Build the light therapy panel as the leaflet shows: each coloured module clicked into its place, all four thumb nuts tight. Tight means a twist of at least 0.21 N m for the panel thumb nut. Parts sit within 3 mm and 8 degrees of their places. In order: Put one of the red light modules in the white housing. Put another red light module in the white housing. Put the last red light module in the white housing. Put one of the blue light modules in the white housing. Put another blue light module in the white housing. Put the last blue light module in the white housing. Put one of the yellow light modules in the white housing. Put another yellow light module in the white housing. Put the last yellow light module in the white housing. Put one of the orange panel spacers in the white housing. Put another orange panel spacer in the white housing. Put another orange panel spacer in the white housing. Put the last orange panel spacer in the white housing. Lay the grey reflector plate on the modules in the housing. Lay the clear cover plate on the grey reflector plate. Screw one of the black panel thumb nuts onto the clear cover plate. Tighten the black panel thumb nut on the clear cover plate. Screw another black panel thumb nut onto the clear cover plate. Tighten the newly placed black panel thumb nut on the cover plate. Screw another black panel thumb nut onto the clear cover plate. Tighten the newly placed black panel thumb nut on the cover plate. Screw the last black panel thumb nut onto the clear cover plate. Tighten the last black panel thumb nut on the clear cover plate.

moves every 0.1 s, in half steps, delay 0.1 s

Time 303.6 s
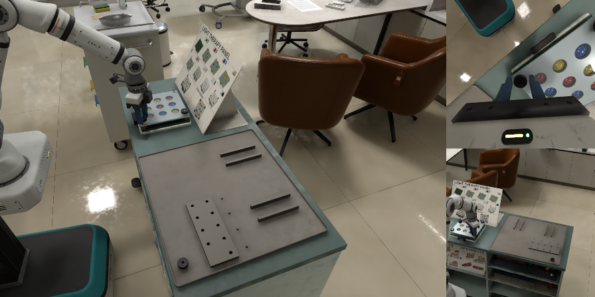C542 R427681494498600500519501598036e355571460

R500500500500500500464
hold
hold
hold
hold
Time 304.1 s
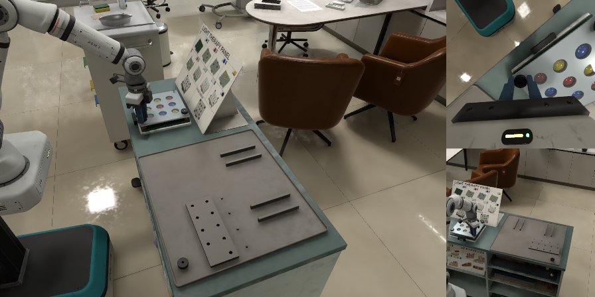C542 R427681494498600500519501598026e355571460

hold
R500500502500526498500
R500500502500570498500
R498498502500600500500
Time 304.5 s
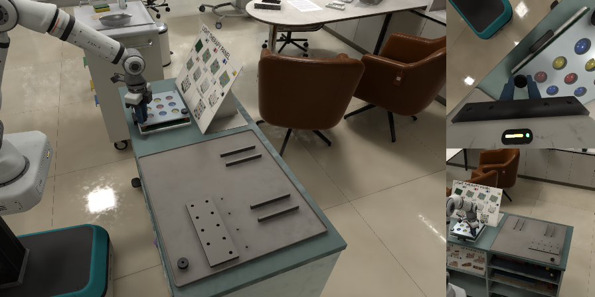C542 R428681493498600500542501591025e355571460

R498498502502610500500
R498498502500612500500
R498498502500614500500
R498498502500614500500
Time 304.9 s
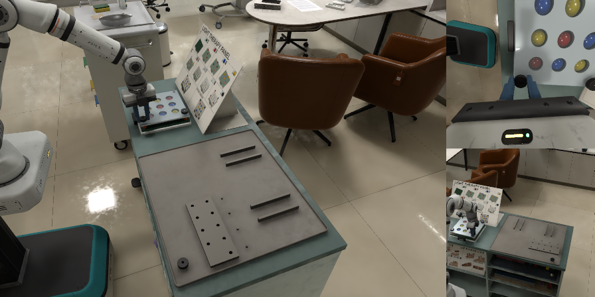C542 R430681491499600501591501541025e355571460

R498498502500612500500
R498498502500612500500
R498500500500612500500
R498500500500612500500
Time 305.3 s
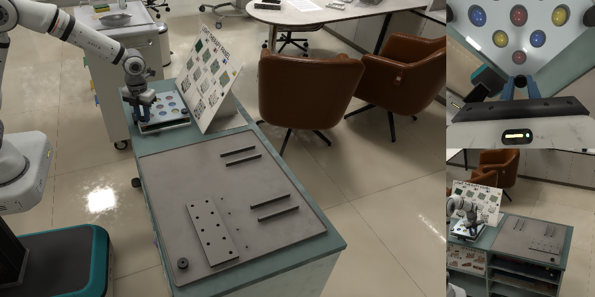C542 R429681488500600501591500459025e355571460

R498500500500614500500
R498500500500614500500
R498500500500612500500
R498500500500612500500
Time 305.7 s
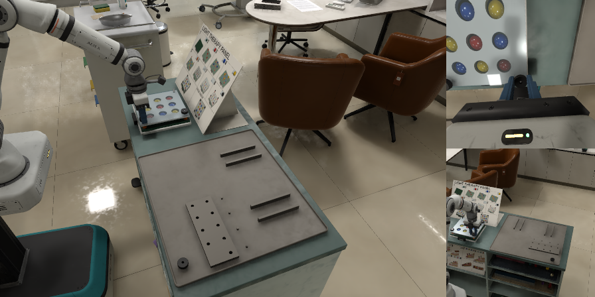C542 R426681486501600500531500405025e355571460

R498498500500612500500
R496498500500612500500
R496498500502612500500
R496498500502612500500
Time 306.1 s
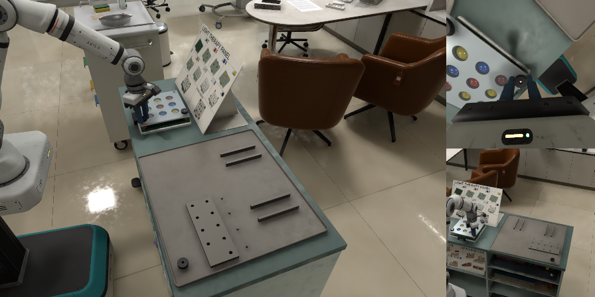C542 R423681487501600499450500413025e354571460

R496498500500612500500
R498498502500612500500
R498498502500612500500
R498498502500612500500
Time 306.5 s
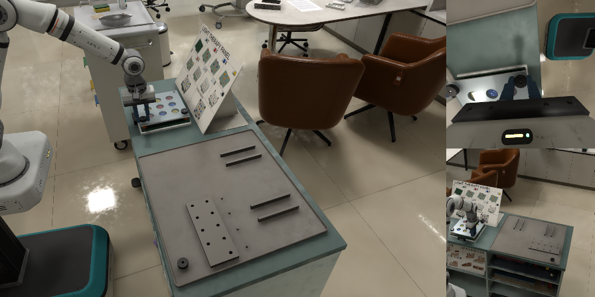C542 R421681491500600498401500489025e355571460

R498498502500612498500
R498498502500612498500
R498498502500612500500
R500498500500588500500
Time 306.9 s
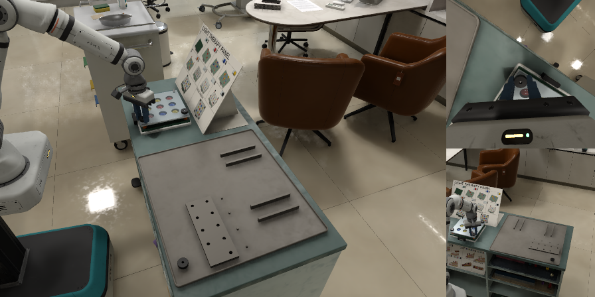C542 R423681494499600499419500558025e355571460

R500498500500544500500
hold
hold
hold
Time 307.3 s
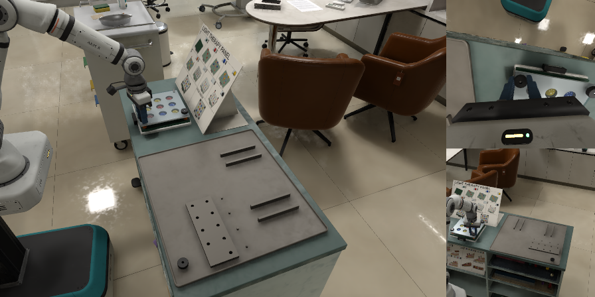C542 R424681494499600499440500580025e355571460

hold
hold
R500496500
hold
hold
R500496500500500498515
R500496500500500498511
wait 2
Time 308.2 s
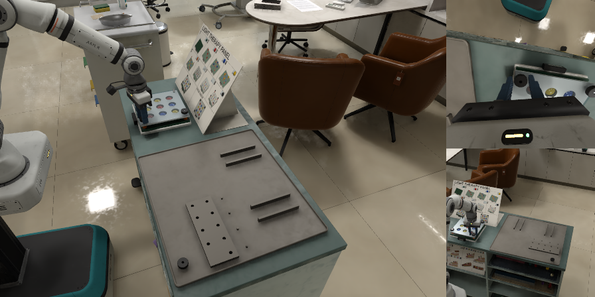C542 R424680494499600499440500580039e354570460

R500500500500476500500
R500500500500430500500
R500500500500400500500
R500500500500390500500
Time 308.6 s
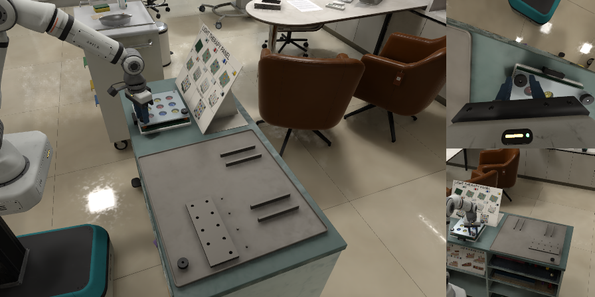C542 R423681494500600499422501563036e354571460

R498500500500388500500
R498500500500388500500
R500500500500390500500
R502498502500390500500
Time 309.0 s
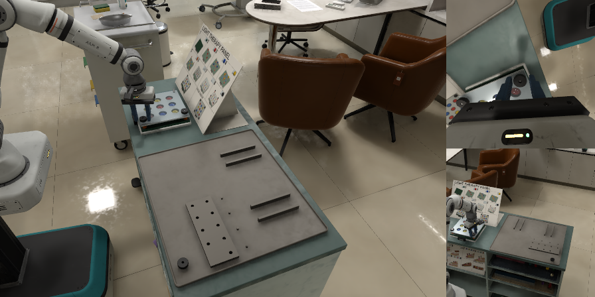C542 R421681491501600499403501475036e354570459

R500498502500390500500
R500500500500388500500
R500500500500388500500
R500500500500390500500
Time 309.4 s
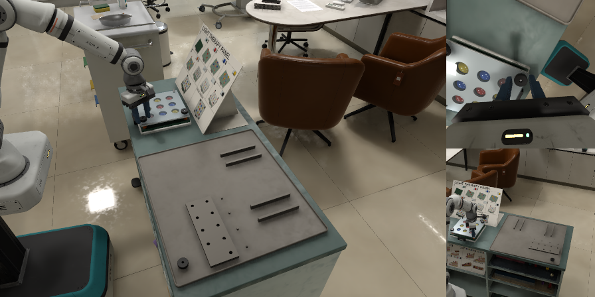C542 R422681488502600500445501417036e354570459

R500498500500390500500
R500498498498388500500
R498500500498388500500
R498500500500390500500
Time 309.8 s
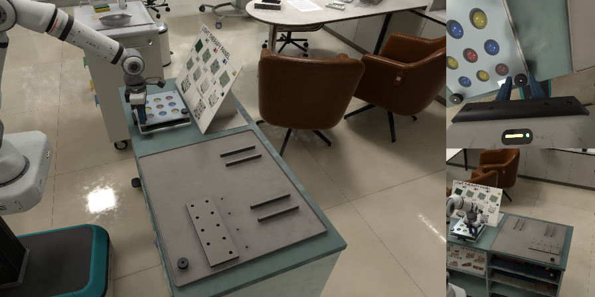C542 R425680486501600501525500403036e354571459

R500498500500390500500
R500498498500388500500
R500498500500388500500
R500498500500390500500
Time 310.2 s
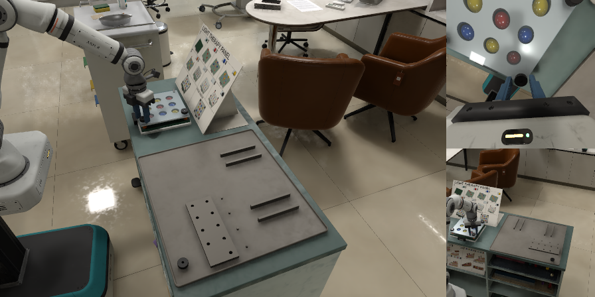C542 R428680488500600501593500464036e354571459

R500500500500390500500
R500500500500388500500
R500500500500388500500
R500500500500390500500
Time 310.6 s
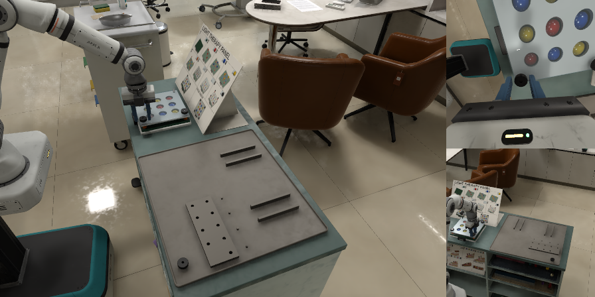C542 R430680490499600501594501535036e355571460

R500500500500390500500
R500498500500388500500
R500498500500414500500
R500500500500458500500
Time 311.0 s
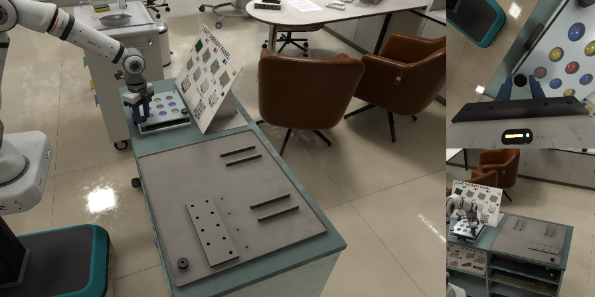C542 R428680494498600500529501596036e355571460

hold
R500500500
hold
R500500500500502500464
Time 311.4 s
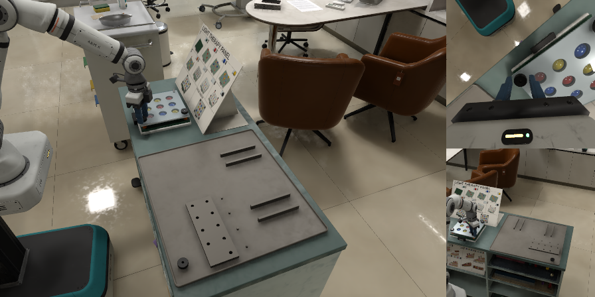C542 R428680494498600500519501598036e355571460

hold
hold
hold
hold
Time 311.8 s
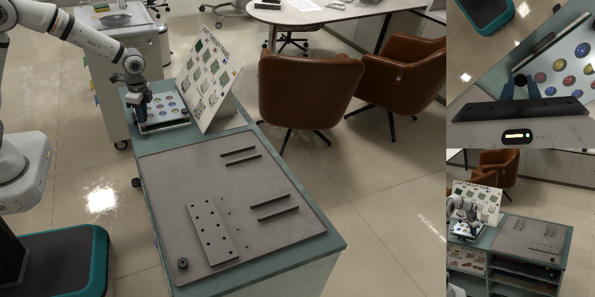C542 R428680494498600500519501598026e355571460

hold
R500498500502524500500
R500498502502568500500
R498498502500600500500
R498498500500610500500
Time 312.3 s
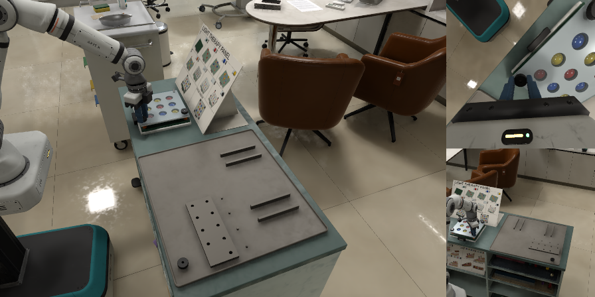C542 R428680493498600501542500591025e355571460

R498498500500612500500
R498500502500612500500
R498500500500610500500
R498500500500610500500
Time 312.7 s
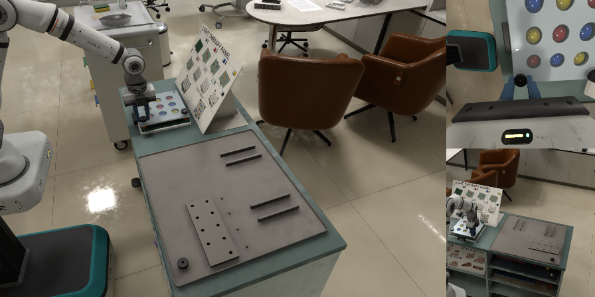C542 R430680490499600502595500530025e355571460

R498500500500612500500
R500498500500612500500
R500498500500610500500
R500498500500610500500
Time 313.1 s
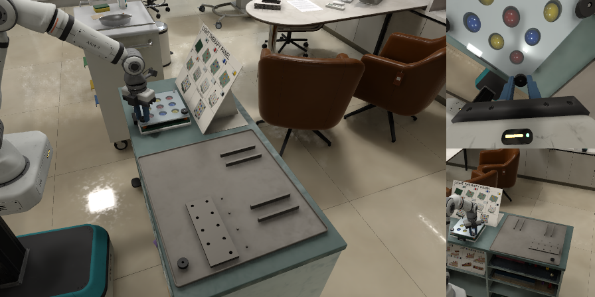C542 R428680487501600502586500449025e354571459

R502498500500612500500
R502498500500612500500
R500498500500612500500
R500498500500612500500
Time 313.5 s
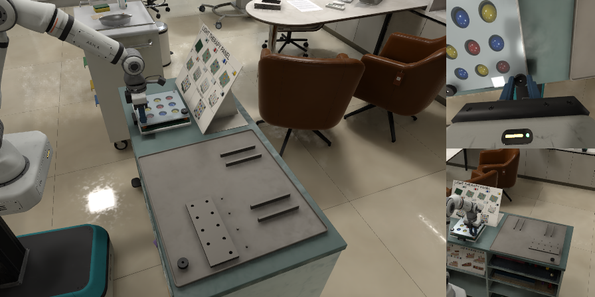C542 R425680486502600500510500400025e354570459

R500498500500610500500
R500498502500610500500
R500498500500612500500
R500498500500612500500
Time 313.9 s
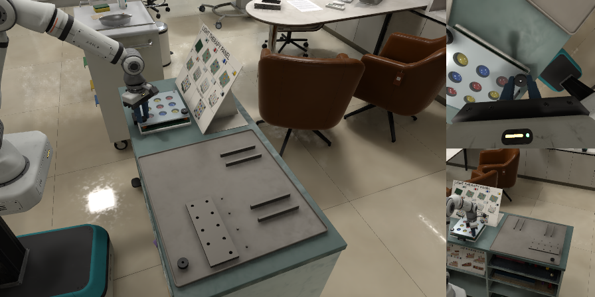C542 R422680488501600499441500419025e354570460

R500498500500610500500
R500500500500610500500
R500500500500612500500
R500500500500612500500
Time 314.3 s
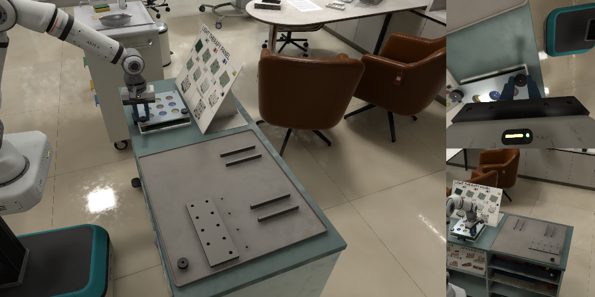C542 R421680491500600498401500490025e354571460

R500500500500612500500
R500498502500612498500
R500498502500586498500
R500498502500540498500
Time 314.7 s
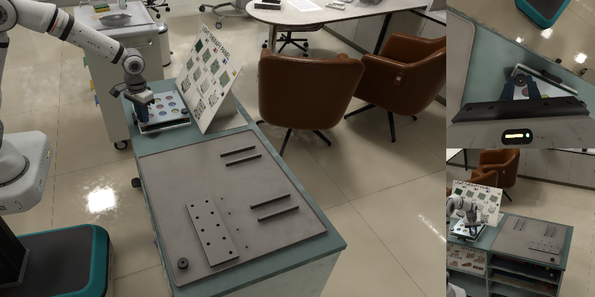C542 R423680494499600499426500568025e354571460

R500498500500510500500
hold
hold
R500498500500500500514
R500498500500500500511
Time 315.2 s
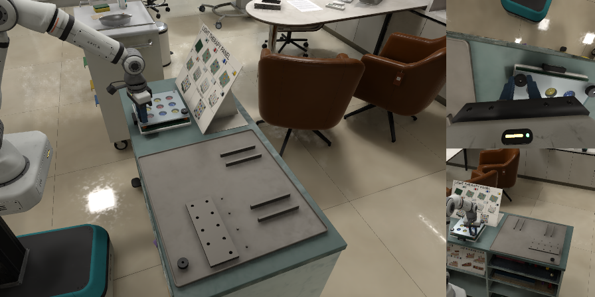C542 R424680494499600499440500580025e354571460

hold
hold
R500500500500474500500
R500500502500430500500
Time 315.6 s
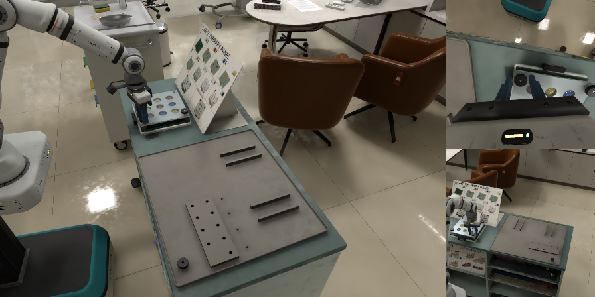C542 R424680494499600499440500580036e354571460

R500500502500400500500
R500500500500390500500
R500500500500388500500
R500500500500390500500
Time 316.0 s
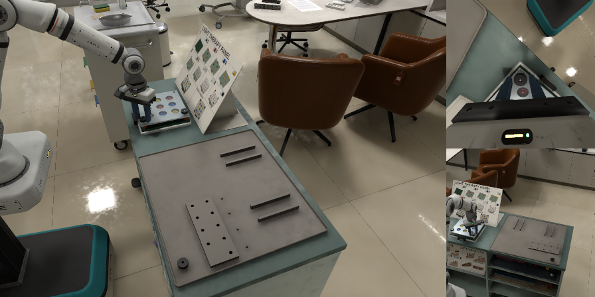C542 R422680493500600498401500516036e354571460

R500498500500390500500
R500498498500388500500
R500500498500388500500
R500502500500390500500
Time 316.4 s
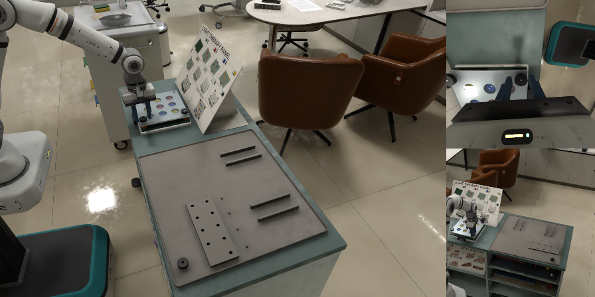C542 R422680489502600499422500437036e354570460

R500502500500390502500
R500500500500388502500
R500500500500388500500
R498500500500390500500
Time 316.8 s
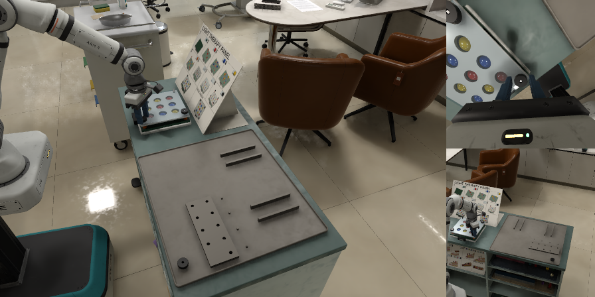C542 R424681487501600500484500401036e354571459

R498498500500390500500
R498498500500388500500
R500498500500388500500
R500498500500390500500
